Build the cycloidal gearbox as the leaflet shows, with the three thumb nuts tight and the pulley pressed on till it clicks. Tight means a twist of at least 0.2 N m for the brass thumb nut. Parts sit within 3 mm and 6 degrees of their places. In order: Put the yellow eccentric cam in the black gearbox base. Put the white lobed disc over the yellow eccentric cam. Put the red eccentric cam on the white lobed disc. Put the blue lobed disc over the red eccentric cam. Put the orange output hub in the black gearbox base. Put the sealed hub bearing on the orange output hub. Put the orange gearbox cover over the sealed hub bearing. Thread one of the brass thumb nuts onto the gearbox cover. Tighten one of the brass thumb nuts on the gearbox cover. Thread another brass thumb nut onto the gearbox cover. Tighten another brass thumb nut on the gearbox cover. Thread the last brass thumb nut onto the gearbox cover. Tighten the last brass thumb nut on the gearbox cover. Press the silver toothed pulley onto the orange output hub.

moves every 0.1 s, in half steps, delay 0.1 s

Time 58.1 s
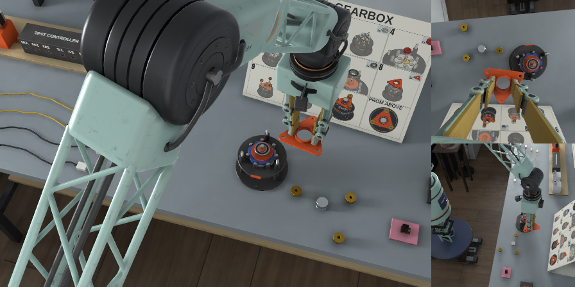C559 R529766414502600501412501548042e477608339

R401486487498478504500
R419504488498482504500
R442524493498486504500
R468534496497490506500
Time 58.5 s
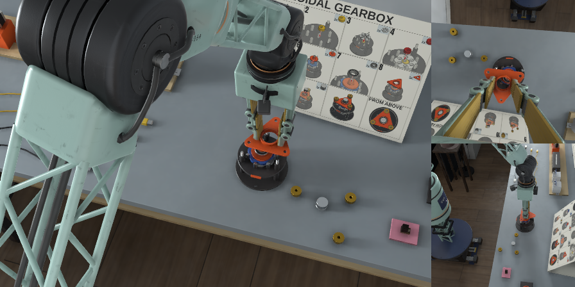C559 R511765411502600501406501535042e466599336

R488530498498494504500
R498518500500498502500
hold
hold
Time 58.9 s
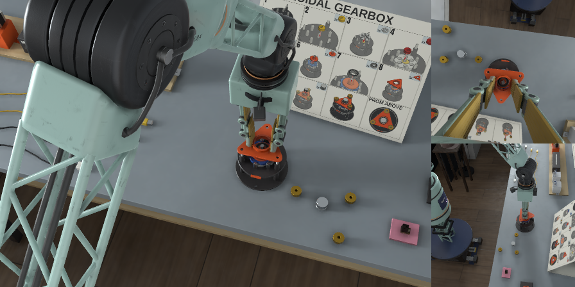C559 R508770411500600500405500531042e465602339

hold
R500504502
R502510502
R502514502
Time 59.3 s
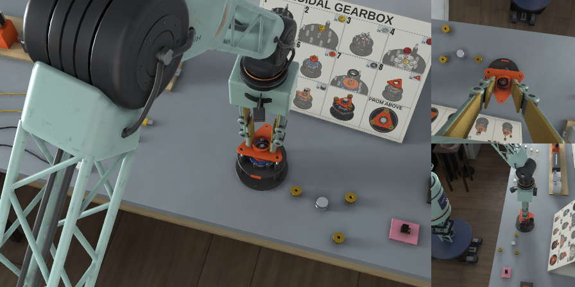C559 R508770411500600500405500531042e466602339

R500516500
R500518500
R500520500
R500518500
